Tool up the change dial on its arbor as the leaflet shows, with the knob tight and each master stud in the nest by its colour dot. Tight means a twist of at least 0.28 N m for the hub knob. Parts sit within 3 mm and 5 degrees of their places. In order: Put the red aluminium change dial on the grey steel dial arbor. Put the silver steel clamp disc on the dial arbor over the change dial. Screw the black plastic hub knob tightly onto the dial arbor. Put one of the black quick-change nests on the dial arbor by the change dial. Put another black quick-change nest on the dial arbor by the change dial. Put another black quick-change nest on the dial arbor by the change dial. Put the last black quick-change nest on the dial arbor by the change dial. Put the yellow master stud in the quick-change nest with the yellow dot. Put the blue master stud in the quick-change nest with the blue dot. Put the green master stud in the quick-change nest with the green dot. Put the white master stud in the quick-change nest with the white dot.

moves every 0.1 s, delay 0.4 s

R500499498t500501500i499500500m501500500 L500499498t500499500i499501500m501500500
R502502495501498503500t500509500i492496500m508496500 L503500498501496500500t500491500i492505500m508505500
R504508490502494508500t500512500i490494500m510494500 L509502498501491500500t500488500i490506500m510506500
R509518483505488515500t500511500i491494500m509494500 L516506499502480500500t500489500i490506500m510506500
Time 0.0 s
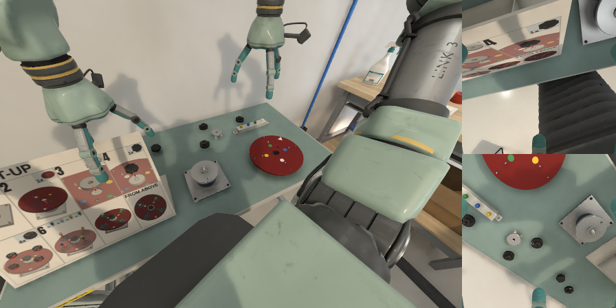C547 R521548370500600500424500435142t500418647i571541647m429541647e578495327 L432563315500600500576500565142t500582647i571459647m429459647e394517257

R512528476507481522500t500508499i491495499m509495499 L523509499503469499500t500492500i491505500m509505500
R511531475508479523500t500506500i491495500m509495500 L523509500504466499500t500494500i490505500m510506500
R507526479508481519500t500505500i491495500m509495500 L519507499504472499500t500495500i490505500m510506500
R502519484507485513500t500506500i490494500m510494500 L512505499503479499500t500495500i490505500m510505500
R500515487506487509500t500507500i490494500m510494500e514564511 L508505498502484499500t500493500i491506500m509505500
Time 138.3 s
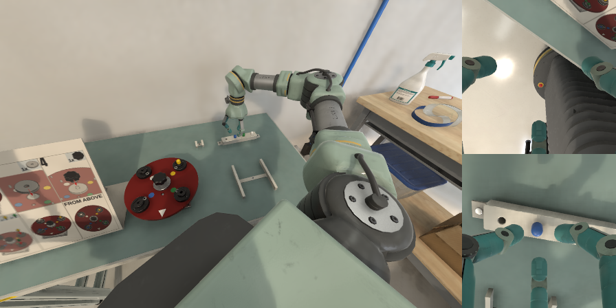C547 R506617398500600500600500495037t500474646i523513647m477513646e564550357 L376573258500600500517500599094t500555647i548473647m452473646e368526189

R499498498
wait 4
R500506499t500505500i496497500m504498500
R500513498
R500519498i496498500m504498500
R500519499t500505500i495498500m504497500
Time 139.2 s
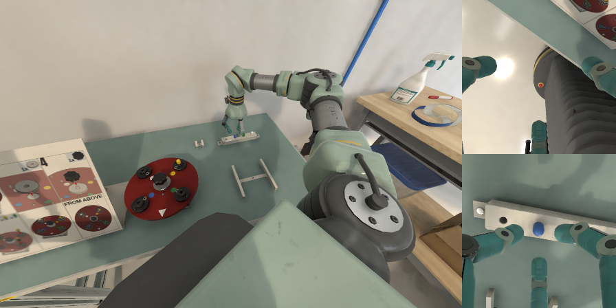C547 R506617397500600500600500495037t500474646i523513647m477513646e564550357 L376573258500600500517500599094t500555647i548473647m452473646e368526189

R500513499i496498500m504497500
Rt500504500i496497500m504497500
R501500498500500500500t500505500i496497500m504498500
R501499498i496497500m504498500
Rt500504500i496498500m499500500
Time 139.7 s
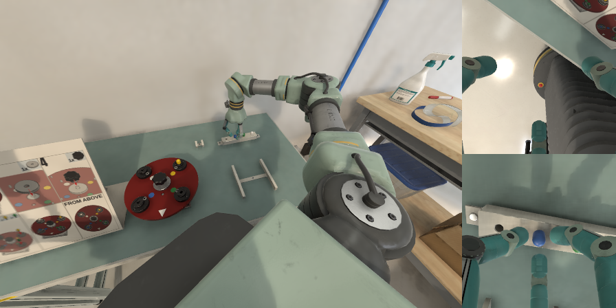C547 R505623397500600500600500495025t500480646i518510647m482511646e563552357 L376573258500600500517500599094t500555647i548473647m452473646e368526189

Rt500505500i495498500m499501500
Rt500503499i496498498m505498498
Rt500506497i491495495m510494496
Rt500509494i487492491m515491492
Ri489493493m510494494
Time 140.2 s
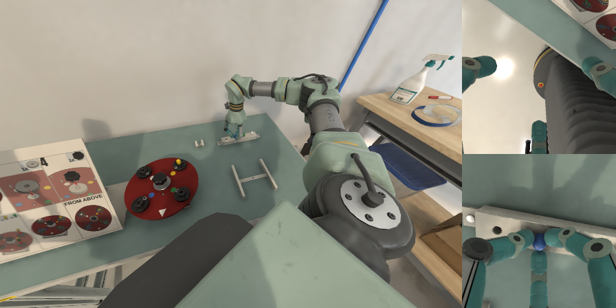C547 R505624397500600500600500495015t500486647i513507647m485508647e563553357 L376573258500600500517500599094t500555647i548473647m452473646e368526190

Rt500506497i492494496m506497497
hold
R500495499i492494495
R500489499t500507497
R499481498
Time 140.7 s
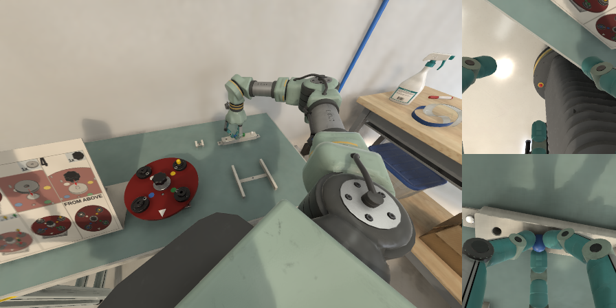C547 R506624397500600500600500495009t500487646i511507646m490506645e563553357 L376573258500600500517500599094t500555647i548473647m452473646e368526189

R497472494
R490469485
R479468472
R467471457
R458474445
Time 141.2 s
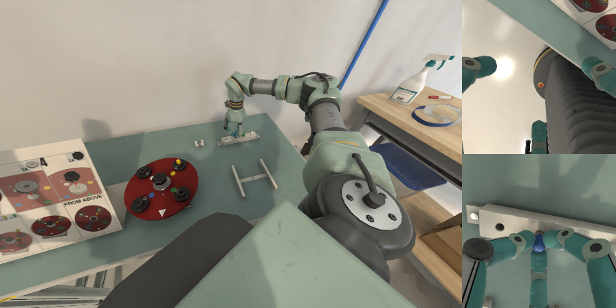C547 R505620397500600500600500495010t500487646i512506646m489506645e563552357 L376573258500600500517500599094t500555647i548473647m452473646e368526189

R453476438i493493495
R452477435
R451477434t500507496i492493495m507497496
R452476433t500508496i491493495m508496496
R453476433t500509495i490492494m509495495
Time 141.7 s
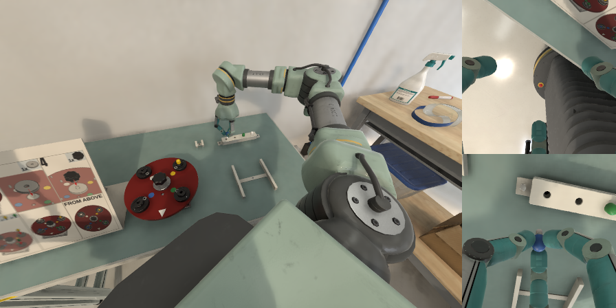C547 R494609383500600501600500495010t500487646i512506646m489506645e561547357 L376573258500600500517500599094t500555647i548473647m452473646e367526189

R454475433
R453476433
R453477433i489492493
R451480433
R450484434
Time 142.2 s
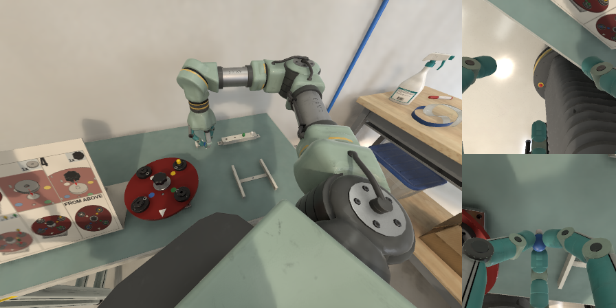C547 R474600356500600501600500495010t500487646i512506646m490506645e546543360 L376573258500600500517500599094t500555647i548473647m452473646e368526190

R448490434
R448496435
R450503438
R454509445
R463514456
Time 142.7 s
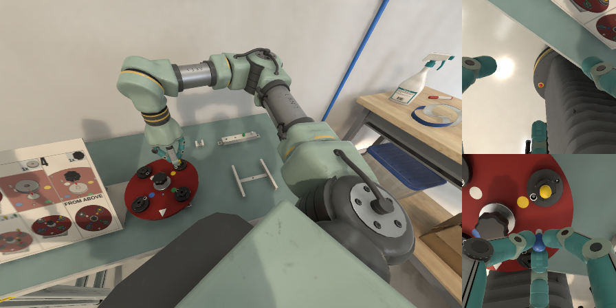C547 R453592329500600501600500495009t500487646i512506646m490506645e520538358 L376573258500600500517500599094t500555647i548473647m452473646e368526190

R475518470
R487516483
R496510493
hold
hold
